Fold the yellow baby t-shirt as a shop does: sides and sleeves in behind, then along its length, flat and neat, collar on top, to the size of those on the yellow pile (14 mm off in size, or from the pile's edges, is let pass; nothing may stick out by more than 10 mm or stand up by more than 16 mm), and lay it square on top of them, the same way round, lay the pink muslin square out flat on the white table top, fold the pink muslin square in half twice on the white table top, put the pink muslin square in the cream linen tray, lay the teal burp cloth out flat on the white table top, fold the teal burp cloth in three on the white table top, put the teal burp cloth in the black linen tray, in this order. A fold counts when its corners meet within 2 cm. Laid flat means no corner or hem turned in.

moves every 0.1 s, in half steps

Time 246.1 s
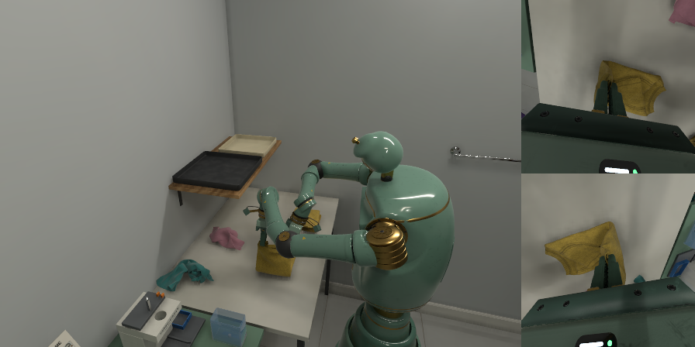C526 R523724527469594487472478407003e563667602 L496723533486597481531523592004e519676473

hold
hold
hold
hold
R501500498 L499498497
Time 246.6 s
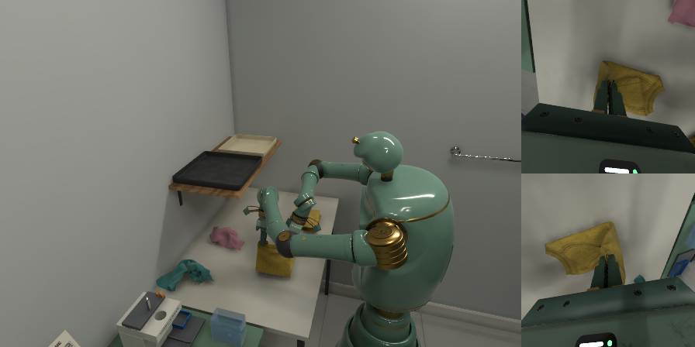C526 R522724527469594487472478407003e563667602 L496723533486597481531522593004e519676473

R500500496500498500500 L500498493 B500499498
R499500490 L499500490500498500500 B501499496
R499498487500498500500 L500500486 B501498494
R498498482500496500500 L497500479500496500500 B501497492
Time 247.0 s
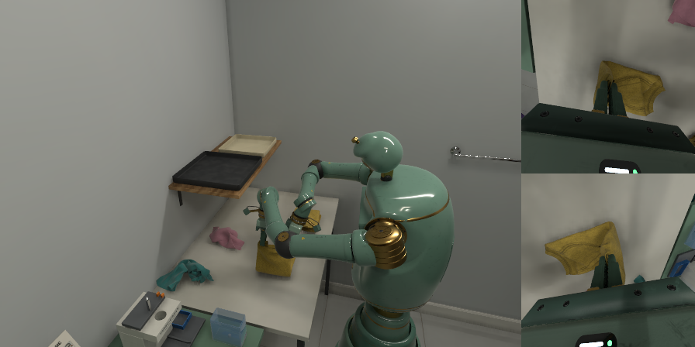C526 R522724527470594487472478406003e563667601 L496723533486597482531522592004e517676472

R498498477497496501500 L496498473 B502497490
R497500475497496501500 L495498471498496499500 B502496488
R495500471500494500500 L494500465498494499500e490506472 B502495487
R495498468500492500500 L493500462499492502500 B502495485
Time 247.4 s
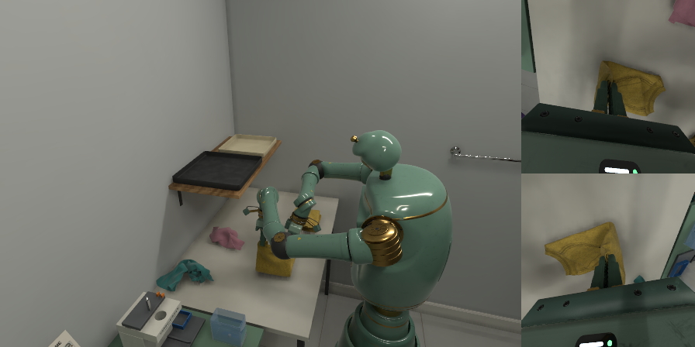C526 R522724527470594487473478406003e563667601 L496723532486597481531523592004e514677472

R495498463499492502500 L494500458500492500500 B503495483
R494498461499492502500 L493498452500492500500 B503494481
R493500460500492500500 L491498451500492500500 B503493480
R493498455500492500500 L492500450498492499500 B503493479
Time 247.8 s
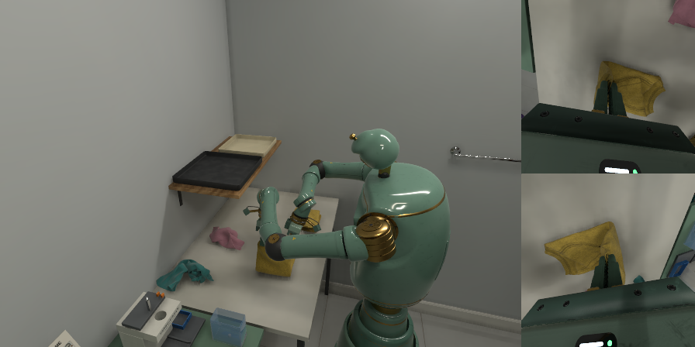C526 R522724527470594487473478406003e564667601 L496723532485597482530522593004e509677471

R493498452499492502500e479508463 L493500445498492499500 B503493478
R492498450499492502500 L490498441500492500500 B503493477
R494500451497490501500 L490498441500490500500 B504492477
R492500450500490500500 L491500440498490499500 B504492476
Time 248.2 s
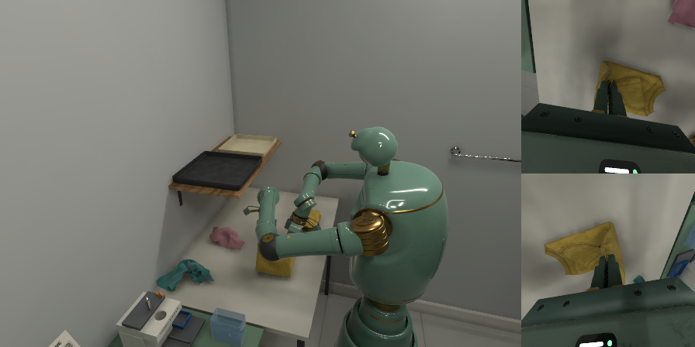C526 R522724526469594487473478406003e567668600 L496723532485597482531522593004e504676470

R492498450500490500500 L490500441498490499500 B504492476
R493498448499490502500 L490498439498490499500 B504492475
R493498448499490502500 L490498439500490500500e492502442 B503492475
R492498450499490502500 L489500440500490500500 B503492476
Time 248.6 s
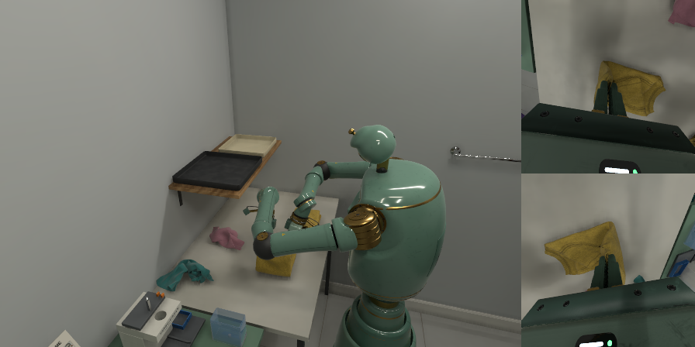C526 R522724527469594487473478406003e569668599 L496723532485597482531522593004e499676471

R493498448500490500500 L490500441498490499500 B504492476
R492498450498490499500e483508460 L490498441498490499500 B504492477
R493500452497492501500 L491500444500490500500 B503492478
R493498455499492502500 L491498447500492500500 B503493478
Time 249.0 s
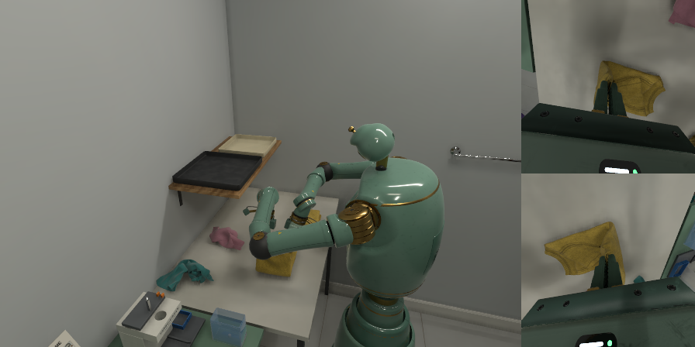C526 R522724527470594486473477406003e572669598 L496723532486597482530522593004e496675471

R495498456500492500500 L492498450497492501500 B503493479
R493500460500492500500 L491500451498492499500 B503494481
R495500463499492502500 L493500455500492500500 B503494482
R495498463499494502500 L494498458500494500500 B503494483
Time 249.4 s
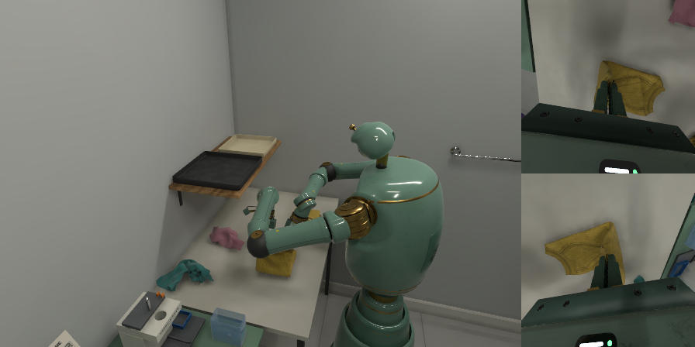C526 R523724527470594486473478406003e575669597 L496723533486597481530522593004e494674471

R496498469500494500500 L495498463500494500500 B502495485
R496498473500494500500 L495500468498494499500 B502496487
R495498475 L495500471 B502496489
R497498479499496502500 L494500477500496500500 B502497490
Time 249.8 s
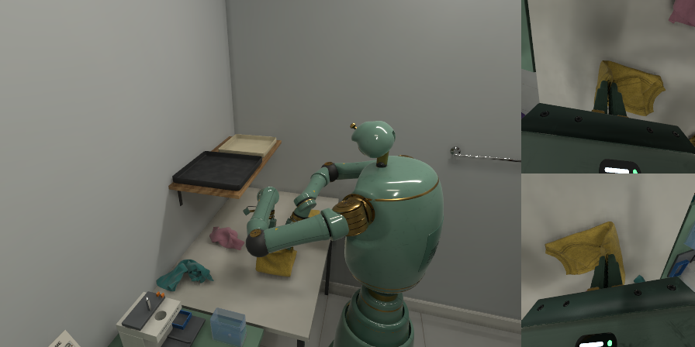C526 R522724527470594487472478406003e577668596 L496723533486597481531523592004e493673472

R500500486 L496498483 B501498492
R500500488500498500500 L499498487 B501498494
R499498490 L499498490
R499498497 L500500496
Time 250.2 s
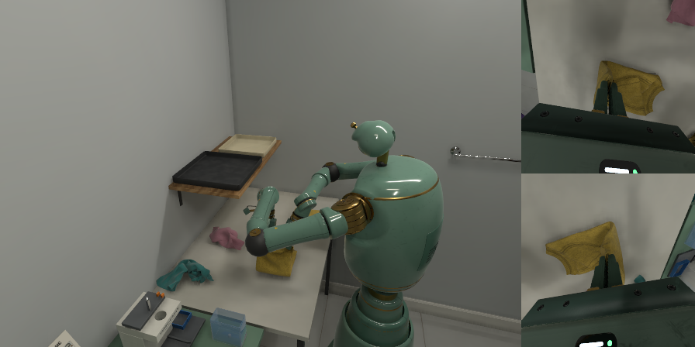C526 R523724527469594487472478406003e578668595 L496723533486597482531522592004e493672472

hold
L501500498499498502500
hold
L500498500500500500500
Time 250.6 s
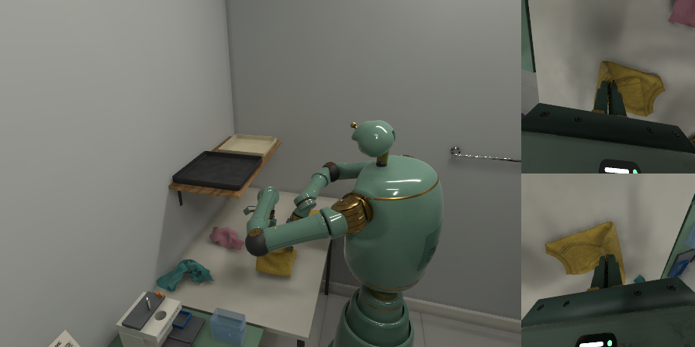C526 R523724527469594487472478406003e578668595 L496723533485597481530523593004e493672472

L500498500
hold
hold
R503500509497500501500 L503502509497500501500
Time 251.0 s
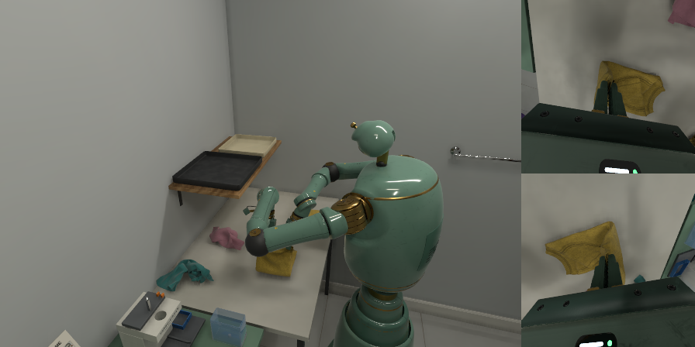C526 R523724527469594487472478406003e578668595 L496723533486597481531523593004e493672472

R505502518 L505504518
R507504526494500501500 L509504527494500501500
R509506527493498500500 L511504531493500500500
R509508530492498502500 L512506534493500500500
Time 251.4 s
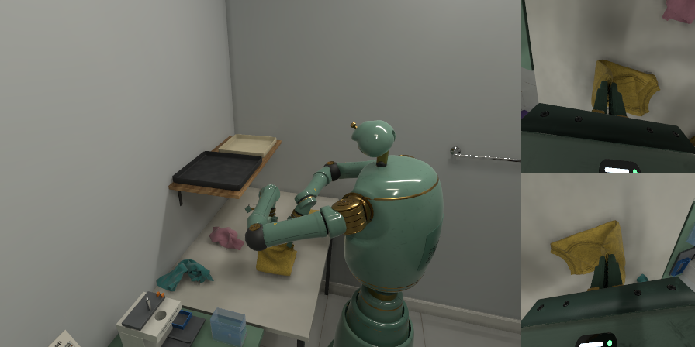C526 R524725533469594483473474407003e580670601 L498724539486596477530527591004e492672479

R510508533492500502500 L512508534492500502500
R509508534492500502500 L512508534492500502500
R510508533493498500500 L512510534492500502500
R509508530493498500500 L509510530493500503500
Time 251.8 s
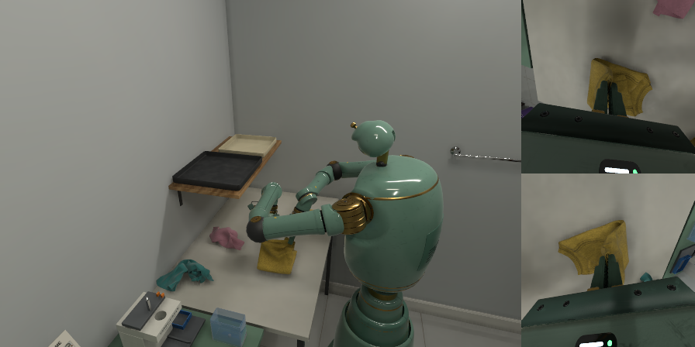C526 R526727540468592477474469409003e586673609 L500726546484594470530533589004e493672490

R509508527492498502500 L509512527494500501500
R508512524492498502500 L510514525493500500500
R506516523491500499500 L510516525493500500500
R508518522491500499500 L509518523493500500500
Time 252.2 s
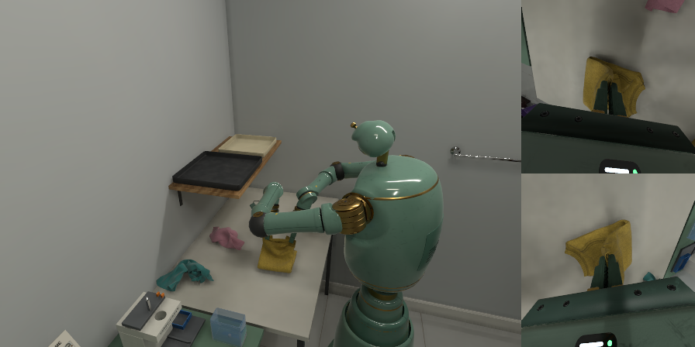C526 R527730545468591472474463411003e591677615 L501730552484592465530538588004e495673499

R508518522491498499500 L508520522493500500500
R506522520493498500500e525528516 L506522520491500499500
R506524520493498500500 L506524520491500499500
R505524518491500499500 L507524519494500498500
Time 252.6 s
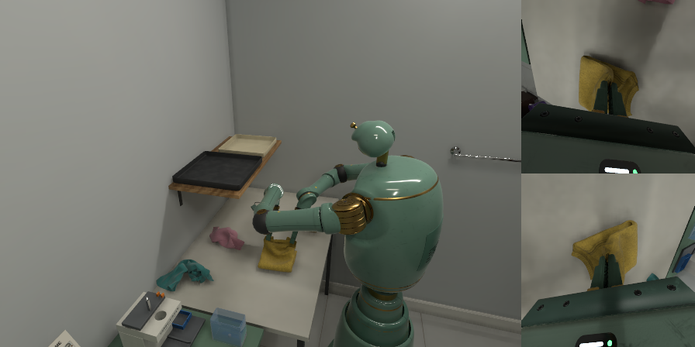C526 R529735550469589466476458412003e596682619 L503735556485590459530543585004e498676507

R506524516491500499500 L506522516496498500500
R506524513493498500500 L504522512493498500500
R505522510493498500500 L504522512493500500500
R502522508493498500500 L503520509493500500500
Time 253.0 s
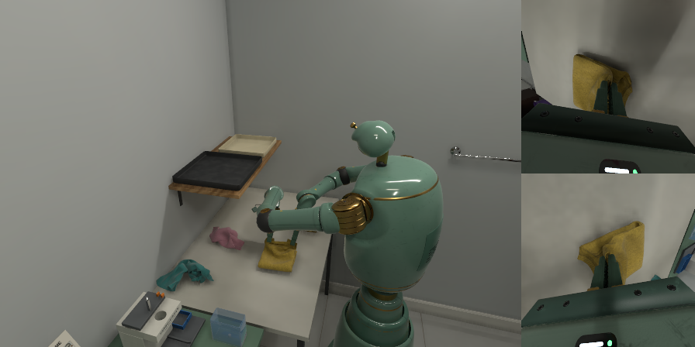C526 R529739552470587462476454414003e600686620 L503739559486588455529547583004e502678513

R501520506492498497500 L503520507494500498500
R502520504492500497500 L501522506494500498500
R504520505493500500500 L501522506494500498500
R504522505493498500500 L502520504494500498500
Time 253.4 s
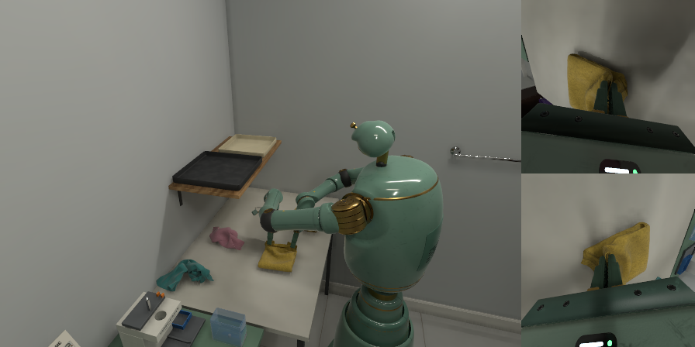C526 R530745554471585456476449417003e603690620 L504744560488586450530551580004e505681517

R502522504492498497500 L503520502494498498500
R501518503494498498500 L501518503494498498500
R502516501494498498500 L501516503496500500500
R502512501 L502512501496500500500
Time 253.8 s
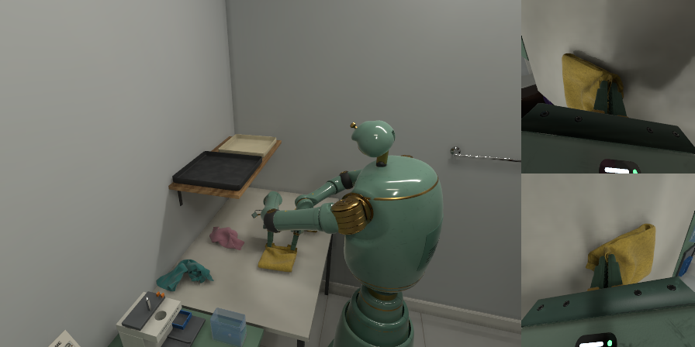C526 R530748554473584452477446419003e604692620 L504748561489584447530554579004e508684520

R500510500497500501500 L502510501
hold
R502502501498500499500
hold
